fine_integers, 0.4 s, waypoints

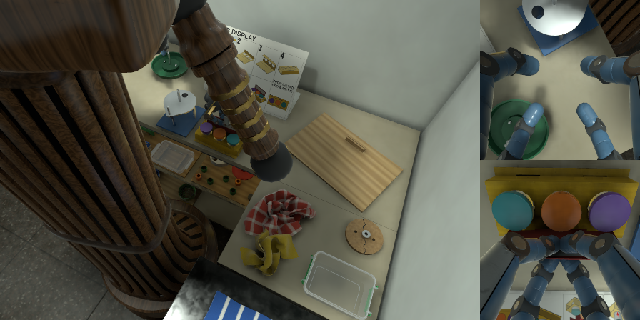R 364 -266 99, 4 -3 -100, 87 49 2, 4, tips 0 -12 179, 12 0 178, 0 12 179, -11 0 179. L 538 66 239, -30 -31 -90, -95 3 31, 72, tips 0 46 179, 46 0 179, 0 -45 179, -46 0 178. Base. Camera -476 -468 1099, 55 8 -83, 19 -98 3
36431,-26588,9932,15592,26717,-37,386,0,-1173,17857,1188,-2,17840,-28,1173,17878,-1127,13,17924,53753,6587,23886,19191,-18825,40,7211,0,4623,17893,4614,2,17860,8,-4548,17860,-4556,12,17840,0,0,0

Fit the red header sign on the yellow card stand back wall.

36348,-26595,9905,15589,26715,-42,1106,0,-1610,17804,1626,59,17774,23,1550,17836,-1507,-23,17886,53743,6585,23893,19190,-18827,44,7186,0,4577,17870,4621,2,17855,12,-4528,17857,-4515,15,17838,-6,-2,6
